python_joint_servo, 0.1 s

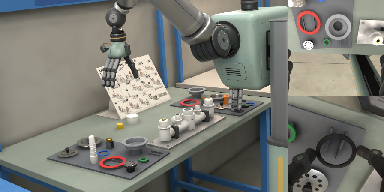R joints 96 77 -118 136 -73 -14 33, 320 -337 48, 0 0 -100, -40 92 0, 58, tips 0 -38 145, 23 99 132, 0 37 147, -23 100 131. L joints -14 137 23 124 -62 38 -121, 422 328 316, 0 0 -100, 0 -100 0, 126, tips 0 76 145, 23 -74 147, 0 -74 147, -23 -74 147. Torso joints 780. Base. Camera -712 1384 641, 67 -69 -25, -73 -68 -9
right.servo_j([1.679, 1.341, -2.056, 2.374, -1.281, -0.252, 0.583])
right.gripper.move(0.058)
right.move_thumb(0.000, -0.038, 0.145)
right.move_index(0.023, 0.099, 0.132)
right.move_middle(0.000, 0.037, 0.147)
right.move_ring(-0.023, 0.100, 0.131)
left.servo_j([-0.238, 2.397, 0.396, 2.157, -1.088, 0.662, -2.113])
left.gripper.move(0.126)
left.move_thumb(0.000, 0.076, 0.145)
left.move_index(0.023, -0.074, 0.147)
left.move_middle(0.000, -0.074, 0.147)
left.move_ring(-0.023, -0.074, 0.147)
torso.move(0.780)
base.move(0.000, 0.000, 0.000)

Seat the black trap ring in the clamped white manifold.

right.servo_j([1.685, 1.341, -2.050, 2.378, -1.291, -0.243, 0.589])
right.gripper.move(0.056)
right.move_thumb(0.000, -0.037, 0.144)
right.move_index(0.023, 0.103, 0.129)
right.move_ring(-0.023, 0.104, 0.128)
